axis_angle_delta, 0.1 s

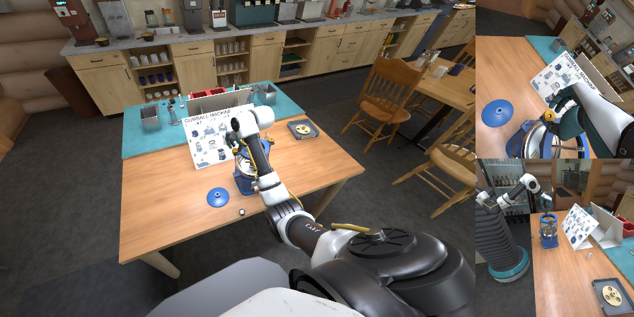R 562 -256 301, 0 0 -100, 95 32 0, 23, tips 11 28 124, 24 66 125, 6 65 124, -10 42 56, -22 42 51. Base. Head -25 48. Camera 64 -37 839, 61 -28 -74, -42 -91 0

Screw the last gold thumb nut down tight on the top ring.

position: -1.7 2.4 2.1; rotation: 0.03 0.01 1.00 2.3; gripper: 3.8; thumb: 0.3 -0.8 0.0; index: 0.0 0.7 0.0; middle: 0.0 0.7 0.0; ring: 0.0 -0.1 0.4; little: 0.1 -0.2 0.4
base: 0.0 0.0 0.0
head: 0.1 0.1
